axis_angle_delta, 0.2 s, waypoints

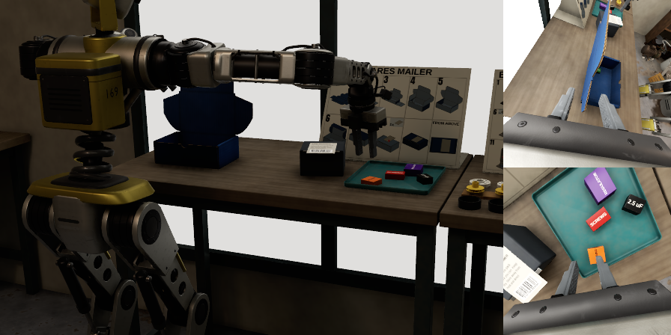R 381 -547 89, 16 -5 -99, -31 -95 0, 33. L 534 144 209, -5 -71 -70, -99 -2 10, 46. Base. Camera -1333 -1031 541, 87 41 -27, 42 -91 -3

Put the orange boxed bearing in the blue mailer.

right position: -0.4 -1.8 -1.9; rotation: -0.27 -0.27 -0.93 1.2
left position: 0.1 0.1 0.0; rotation: 0.60 0.26 -0.76 0.5
